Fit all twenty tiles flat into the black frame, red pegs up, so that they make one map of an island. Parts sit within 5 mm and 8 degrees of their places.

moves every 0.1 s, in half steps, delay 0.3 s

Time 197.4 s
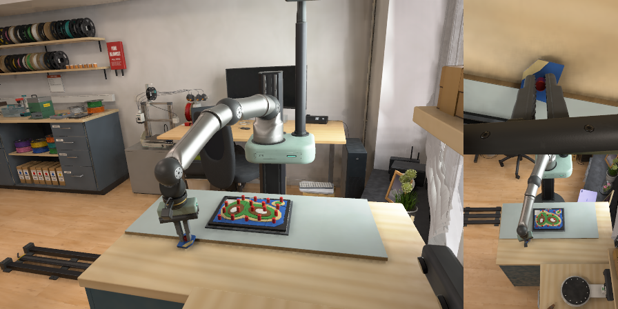C518 R455633446508599509400508500010e493550517

R502438502
R509444515498500500500
R520458532496498502500
R530478552494496502500
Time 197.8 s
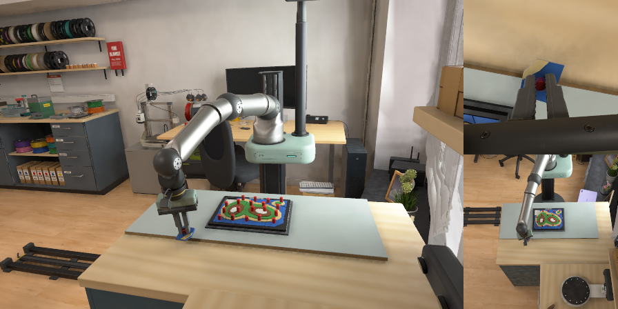C518 R455623446508599509400508500010e493543518

R539492565492496501500
R548498580490494503500
R559500595488494503500
R566500607488494503500
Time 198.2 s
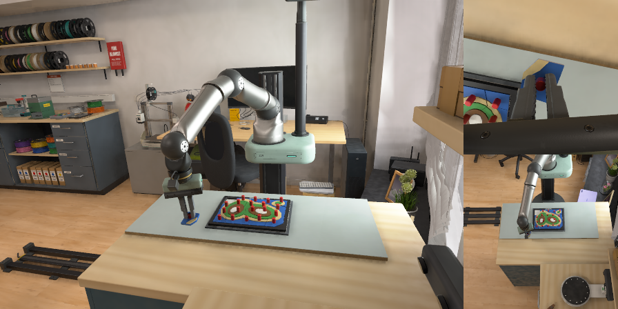C518 R461617456507600503400507497010e497519525

R568500611488492503500
R568506611488492503500
R566512609488492501500
R559520597488492501500
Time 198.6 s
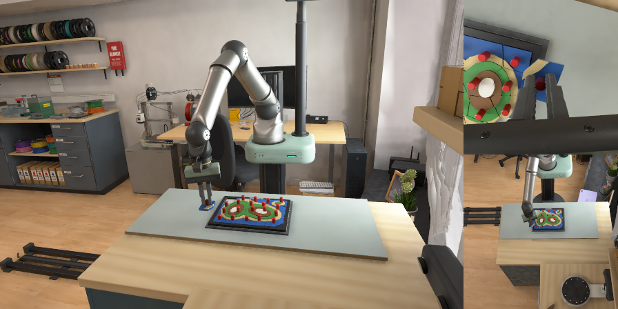C518 R475617478503600493400503491010e503496541

R546528576490494501500
R532530553494498500500
R518524531498498500500
R509514515
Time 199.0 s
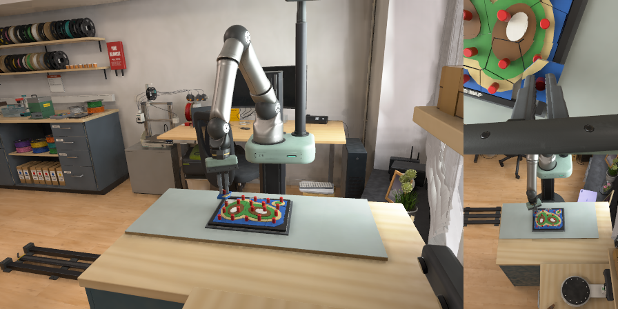C518 R487621499502599483401500486010e504487553

R504506504
hold
hold
R500504500502500500500
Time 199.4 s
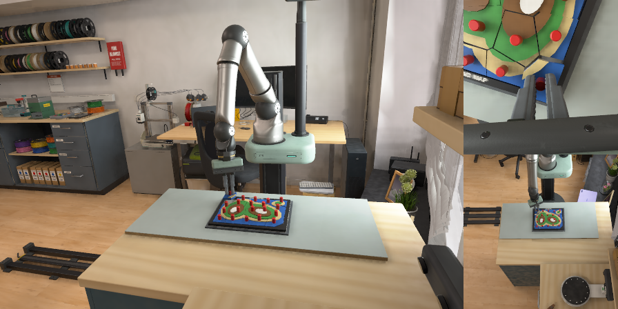C518 R490625503503598483401500485010e503487553

R498506500504500500500
R498510500
R500514500
R502516500
R500516500
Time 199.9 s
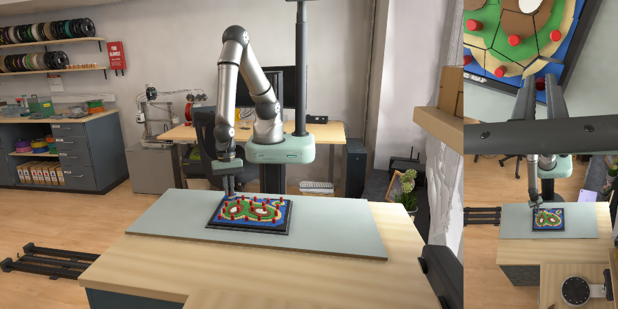C518 R489626503502599484401500485010e503488551

R500512500
R500508500
R500506500
R500504500
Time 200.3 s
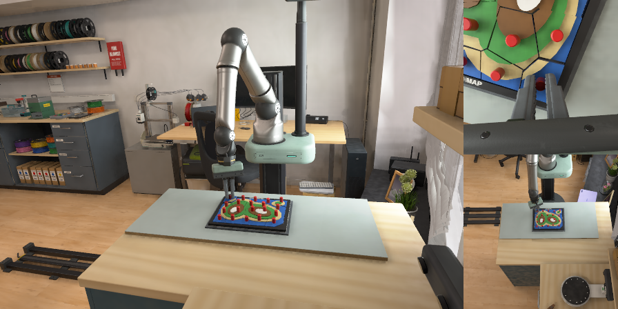C518 R489629503502599484401500485010e502490549

hold
hold
R500502500502500500515
R500502500502500500513
hold
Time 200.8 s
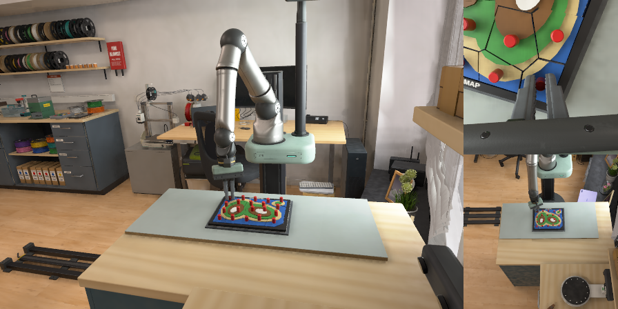C518 R489630503502599484401500485010e501490549

hold
R500492500
R500480500
R500464500
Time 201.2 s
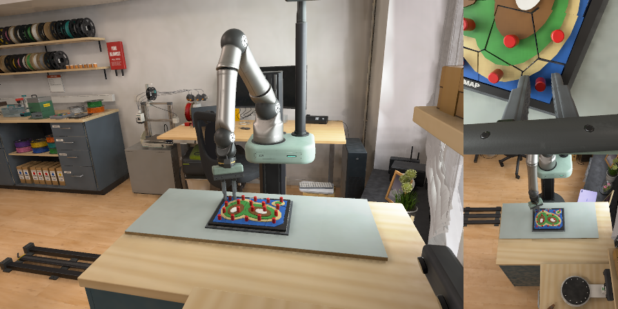C518 R489630503502599485401500485023e502491548

R500446500
R506428500500502500540
R512414497502504500540
R525406494506508500540
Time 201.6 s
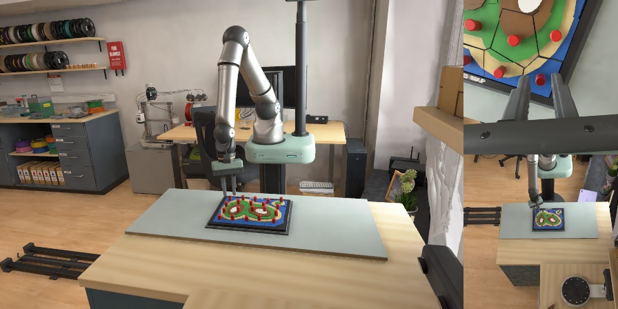C518 R489623503502599485401500485023e505486553

R537402491508512501536
R547402490510516501500
R553402488512518499500
R553410488512518499500
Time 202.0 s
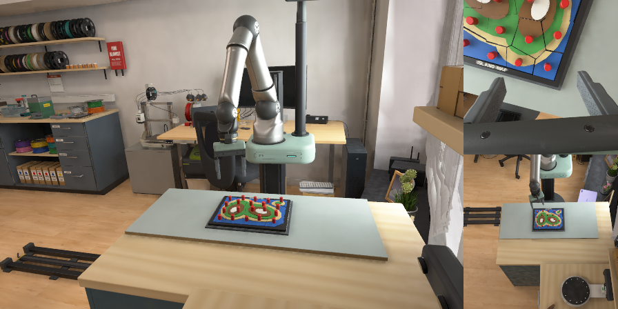C518 R495602502501599488400500491099e518476564

R549424490512518499500
R539442491510514499500
R529458492506510500500
R518476495504506500500
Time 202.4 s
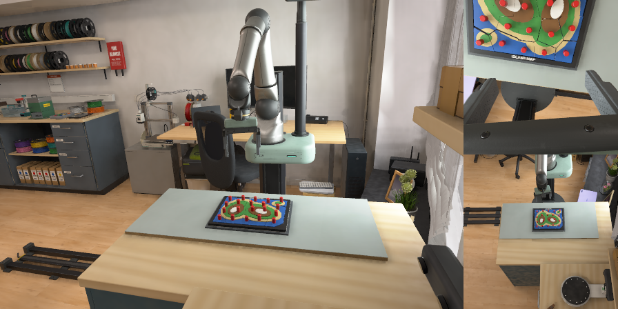C518 R506583500500600496400500505099e528471572

R506490498
R500498498
hold
hold
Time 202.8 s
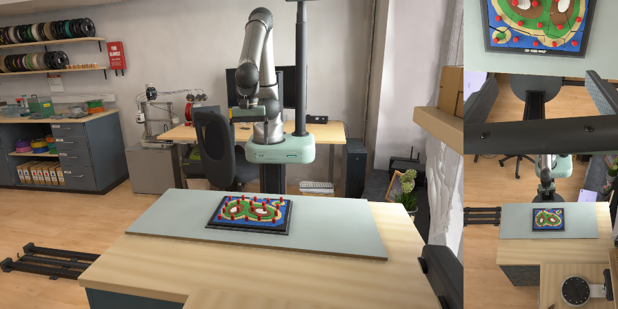C518 R510576499500600500401500510099e530471574

hold
hold
hold
hold
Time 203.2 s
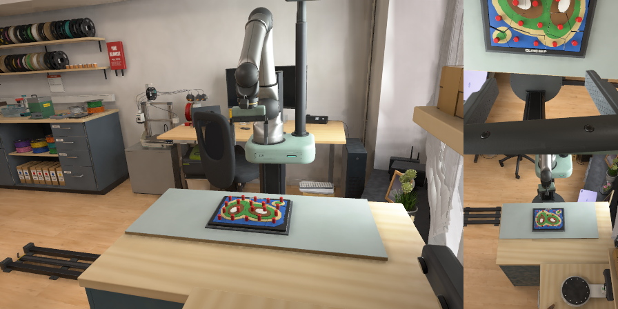C518 R510576499500600500401500510099e530471574

hold
hold
hold
hold
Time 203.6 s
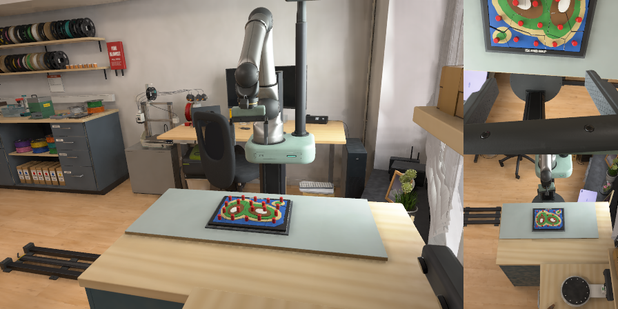C518 R510576499500600500401500510099e530471574

done
